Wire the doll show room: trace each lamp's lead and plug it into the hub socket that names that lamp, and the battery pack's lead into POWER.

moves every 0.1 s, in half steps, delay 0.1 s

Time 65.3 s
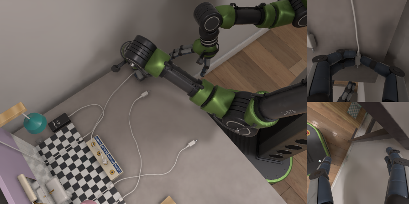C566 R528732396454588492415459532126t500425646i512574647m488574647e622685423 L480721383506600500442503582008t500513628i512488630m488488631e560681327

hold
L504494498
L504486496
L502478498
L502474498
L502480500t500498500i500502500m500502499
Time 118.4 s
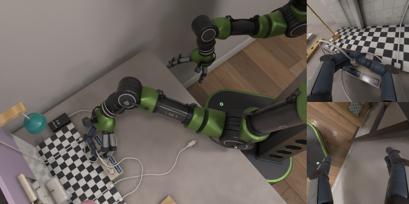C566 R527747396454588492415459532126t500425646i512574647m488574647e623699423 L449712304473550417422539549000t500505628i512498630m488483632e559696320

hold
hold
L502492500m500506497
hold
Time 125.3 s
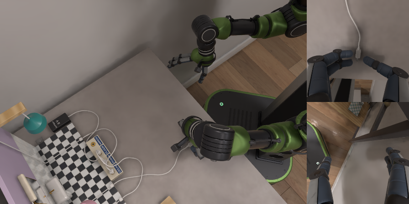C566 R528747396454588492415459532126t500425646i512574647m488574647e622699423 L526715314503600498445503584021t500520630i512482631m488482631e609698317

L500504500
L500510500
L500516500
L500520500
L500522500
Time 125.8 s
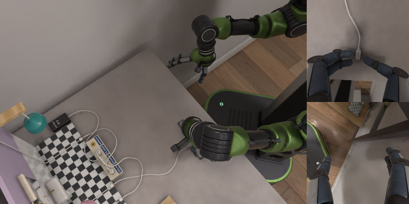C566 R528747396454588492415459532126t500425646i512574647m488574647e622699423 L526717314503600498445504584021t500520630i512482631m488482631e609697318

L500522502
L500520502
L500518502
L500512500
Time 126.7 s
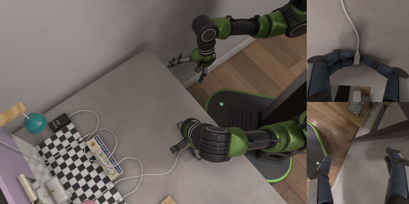C566 R528747396454588492415459532126t500425646i512574647m488574647e622699423 L525721315503600498445503584019t500518629i512482631m488483631e611697318

Lt500496501i500505500m500505500
Lt500496501i500505500m500505500
Lt500496501i500505500m500505500
Lt500501501i500501500m500501500
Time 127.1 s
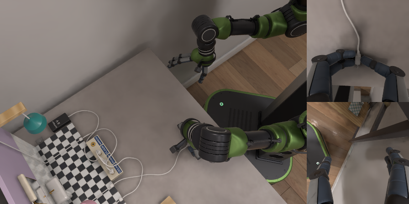C566 R528747396454588492415459532126t500425646i512574647m488574647e622699423 L525721315503600498445503584009t500513629i512487631m488488631e611697318

Lt500499499i500501499m500501499
Lt500498498i500502498m500502498
hold
Lt500497499
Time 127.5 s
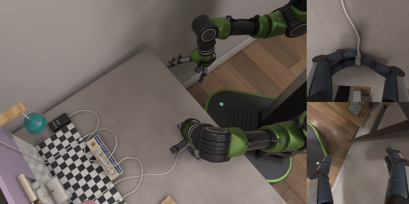C566 R528747396454588492415459532126t500425646i512574647m488574647e622699423 L525721315503600498445503584008t500513628i512488630m488488631e611697318

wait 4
L502494500
L502488500
L502480500
L500478500
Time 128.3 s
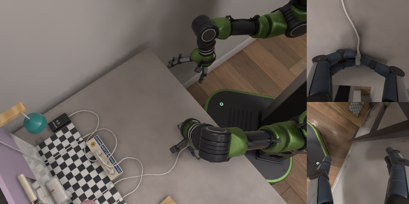C566 R528747396454588492415459532126t500425646i512574647m488574647e622699423 L525721315503600498445504584008t500513628i512488630m488488630e611697318

L502482500
Lt500499500
hold
hold
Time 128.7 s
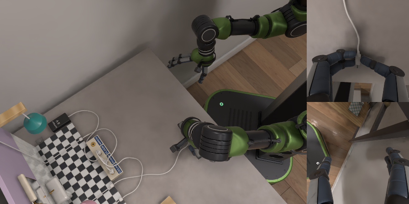C566 R527747396454588492415459532126t500425646i512574647m488574647e622699423 L525718315503600498445503584008t500513629i512488630m488488630e610697318

Lt500498499
hold
L500498500498500500500
L494496500496500504500
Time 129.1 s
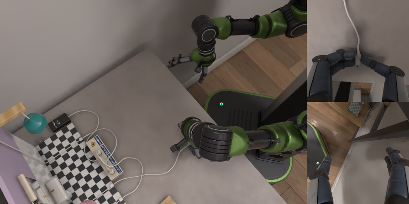C566 R528747396454588492415459532126t500425646i512574647m488574647e622699423 L525718315503600498445503584009t500514629i512488630m488488630e610697318

L486494500496500506500
L480492500494500510500
L474490500492500512500
L470490498492500514500
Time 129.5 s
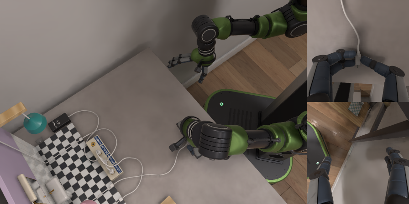C566 R528747396454588492415459532126t500425646i512574647m488574647e622699423 L523717314500600495445504583009t500514629i512488630m488488630e609697317

L466490498490502516500
L464490500490502518500
L462488502488502520500
L460488504488502520500
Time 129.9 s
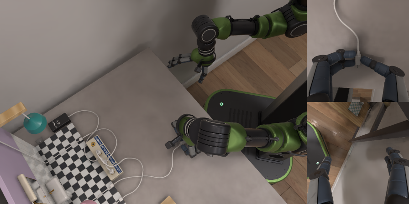C566 R527747396454588492415459532126t500425646i512574647m488574647e622699423 L518716314493599491445504584009t500514629i512488630m488488630e608698316

L456486504488500522500
L452486507486500522500
L448484507486500524500
L448484509484500524500
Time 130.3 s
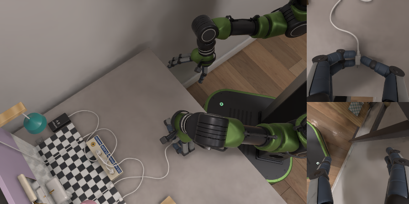C566 R528747396454588492415459532126t500425646i512574647m488574647e622699423 L510714315481597483445503584009t500514629i512488630m488488630e607698313

L448486511484498526500
L448486513484496526500
L446484513484496526500
L444482513482494526500
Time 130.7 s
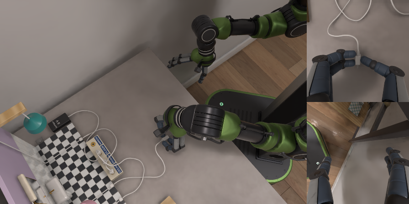C566 R527747396454588492415459532126t500425646i512574647m488574647e622699423 L501711316468591475444503583009t500514629i512488630m488488630e605698311

L442482511482494526500
L442484513480492526500
L442484513480492526500
L444488517480490528500
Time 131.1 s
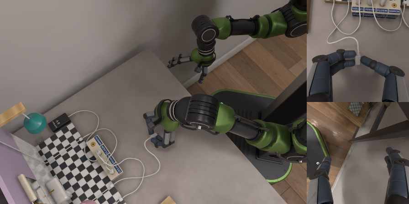C566 R527747396454588492415459532126t500425646i512574647m488574647e622699423 L493709317459585466441503580009t500514629i512488630m488488630e602699310

L444490519480490528500
L444492517480490526500
L442490515478490526500
L442490513478490524500
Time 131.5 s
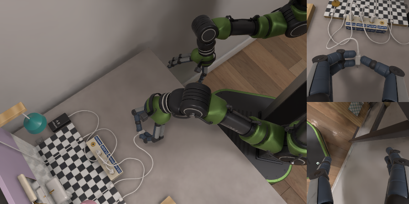C566 R527747396454588492415459532126t500425646i512574647m488574647e622699423 L483707319450574455436503577009t500514629i512488630m488488630e598700308

L442488513478488524500
L444490511478488524500
L446490509478488524500
L450492509476488522500
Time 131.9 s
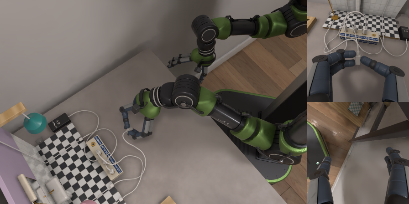C566 R527747396454588492415459532126t500425646i512574647m488574647e622699423 L474705321445561443430504572009t500514629i512488630m488488630e592700310

L450492507476488522500
L452490505478490520500
L454490503478490520500
L456492500478490518500
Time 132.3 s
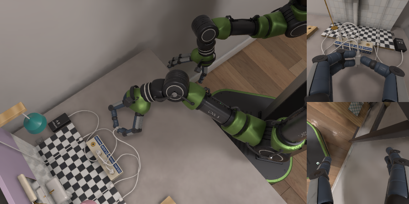C566 R527747396454588492415459532126t500425646i512574647m488574647e622699423 L464704322442545432425504566009t500514629i512488630m488488630e584701313

L458498496478488516500
L460498494480488516500t500497498i500501500m500501500
L464500490482490514500
L466500488482490514500
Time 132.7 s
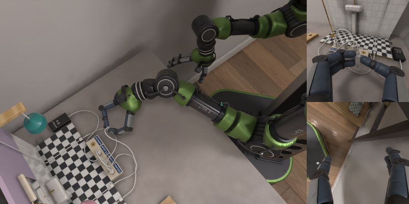C566 R527747396454588492415459532126t500425646i512574647m488574647e622699423 L458703321443533424421504561009t500514629i512488630m488488630e580700315

L468502486482490512500
L470502486484492510500
L472504486484494510500
L474504484486494508500
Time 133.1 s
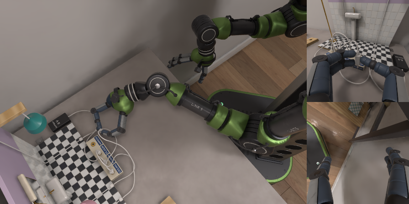C566 R527747396454588492415459532126t500425646i512574647m488574647e622699423 L453703319446521419417504556008t500513628i512487631m488488631e575700317

L476506482488496508500
L478506480492496504500
L480506478
L482506480
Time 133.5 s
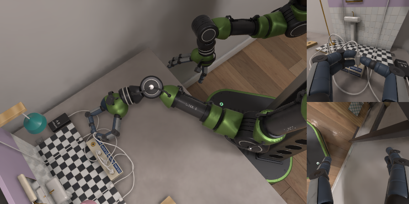C566 R527747396454588492415459532126t500425646i512574647m488574647e622699423 L449704316447514416416505554008t500513628i512487631m488488631e572699319

L484506480
L486504482
L488504482500500502500
hold
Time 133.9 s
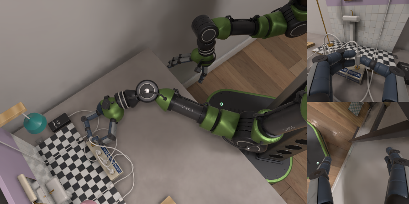C566 R527747396454588492415459532126t500425646i512574647m488574647e623699423 L446705313448513416415505553008t500513628i512487631m488488631e570699319

hold
hold
Lt500499500i500503499m500502499
hold
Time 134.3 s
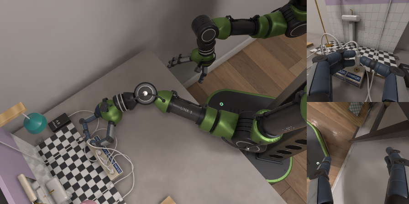C566 R527747396454588492415459532126t500425646i512574647m488574647e623699423 L445705312448513416415505553008t500513628i512487631m488488631e570699319

hold
L502502498
L504504494
L504508494
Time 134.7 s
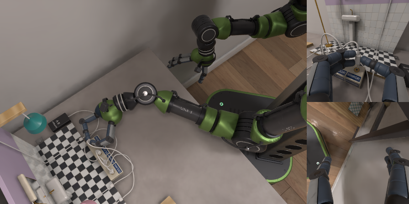C566 R527747396454588492415459532126t500425646i512574647m488574647e622699423 L445706312448513416415505553008t500514629i512488631m488488631e570699319

L502508496
L502506498
hold
hold
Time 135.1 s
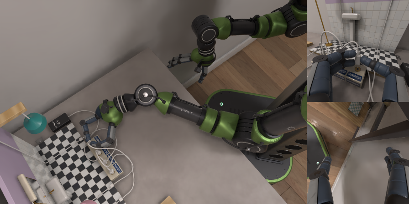C566 R527747396454588492415459532126t500425646i512574647m488574647e622699423 L445707311448513416415505553008t500514629i512488631m488488631e570699318

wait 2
L502500502
L504504502
L504508502
L502510502
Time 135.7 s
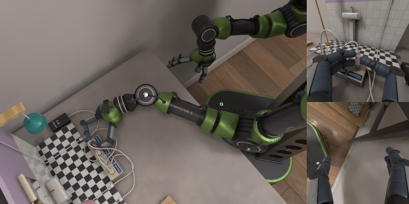C566 R527747396454588492415459532126t500425646i512574647m488574647e622699423 L445708311448513416415504553008t500514629i512488631m488488631e570699318

L502510502
L502508502
hold
L502502500
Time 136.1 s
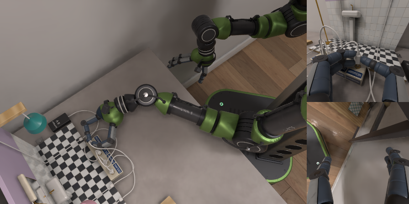C566 R527747396454588492415459532126t500425646i512574647m488574647e622699423 L445709312448512416415504553009t500514629i512488631m488488631e570699318

Lt500497499m500502499
Lm500503499
Li500503498
hold
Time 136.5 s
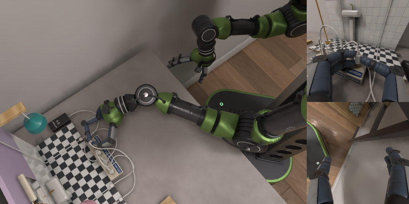C566 R528747396454588492415459532126t500425646i512574647m488574647e622699423 L445709312448513416415504553008t500513629i512488631m488488631e570699318

L502502498
L502504498
L500506498
L500508498
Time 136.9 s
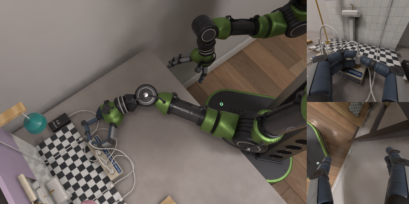C566 R528747396454588492415459532126t500425646i512574647m488574647e622699423 L445709312448513416415504553008t500513629i512488630m488489631e570699318

L500506498
L502506498
L502506498
hold
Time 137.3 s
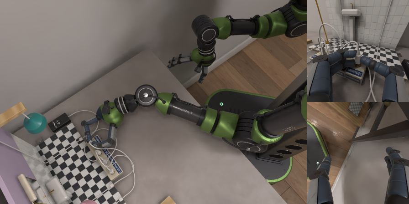C566 R528747396454588492415459532126t500425646i512574647m488574647e622699423 L445710312448512416415504553008t500513629i512488630m488489631e570699318

L502506498
hold
hold
L502506498
L502508496
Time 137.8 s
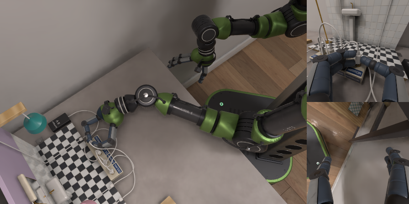C566 R528747396454588492415459532126t500425646i512574647m488574647e622699423 L445710312448512416415504553008t500513629i512488630m488489631e570699318

hold
L502508496
hold
hold
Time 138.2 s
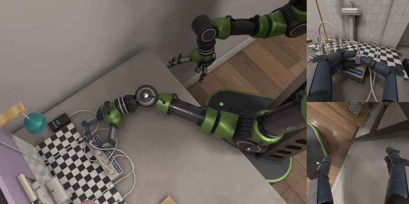C566 R528747396454588492415459532126t500425646i512574647m488574647e622699423 L445711312448512416415504553008t500513629i512488630m488489631e570699318

L502504498
L502502498500500498500t500499499i500501500m500500499
L500500496502498494500t500502500i500497500m500497500
L500500496502498490500t500505500i500495500m500494500
L498498494504496486500i500495500
L498496496506498482500t500504500m500494500
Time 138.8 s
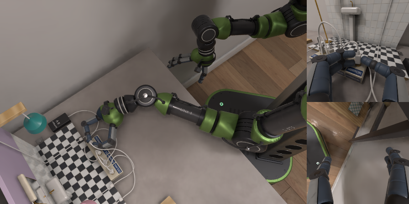C566 R527747396454588492415459532126t500425646i512574647m488574647e622699423 L445711311449515415415507553014t500516629i512485630m488486630e569699319

L498494498508496478500t500501500
L498494500510496474500m500496500
L496494500510496472500m500500501
L494494500510498470500m500501500
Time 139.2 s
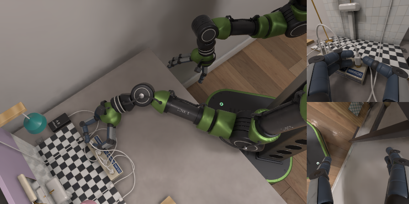C566 R527747396454588492415459532126t500425646i512574647m488574647e622699423 L445711311452523415415514551019t500519629i512483630m488481630e567699319

L494494500510498468500m500502500
L496494500512496468500
L496494500512496470500
L496494500512496470500
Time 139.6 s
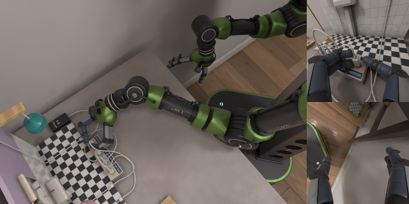C566 R527747396454588492415459532126t500425646i512574647m488574647e622699423 L444710311458534416418525551019t500518629i512482631m488482631e562697321

L496494498510496472500
L496494498508496474500
L498496498508496478500
L500496500506498482500i500501500
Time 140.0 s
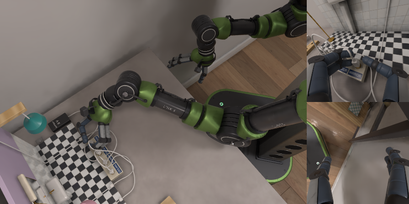C566 R527747396454588492415459532126t500425646i512574647m488574647e623699423 L443710311467546417422536551019t500518629i512482631m488483630e555695322

L500496500
hold
hold
hold
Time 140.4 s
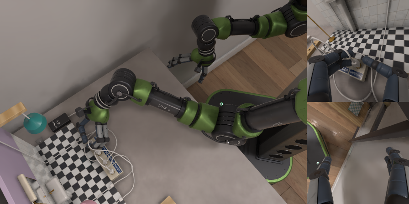C566 R527747396454588492415459532126t500425646i512574647m488574647e623699423 L443710311471549418424540551018t500518629i512483630m488483630e553694323

L502498504
L504500506
L504500508
hold
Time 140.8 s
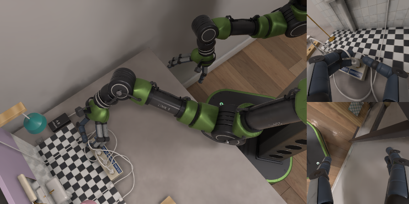C566 R527747396454588492415459532126t500425646i512574647m488574647e623699423 L443710311471549418424540551018t500518629i512483630m488483630e553694323

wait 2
L502498500
hold
Lt500496500i500504500
Li500505500
Lt500495500i500505500
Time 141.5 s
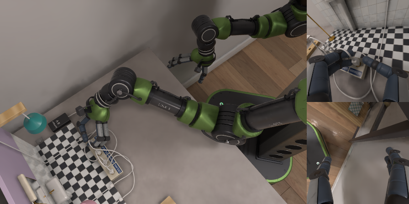C566 R527747396454588492415459532126t500425646i512574647m488574647e623699423 L443710312471549418424540551016t500517629i512485631m488482631e553694323

Lt500495500i500505500
Lt500495500i500505500
Lt500495500i500505500
Lt500495500i500505500
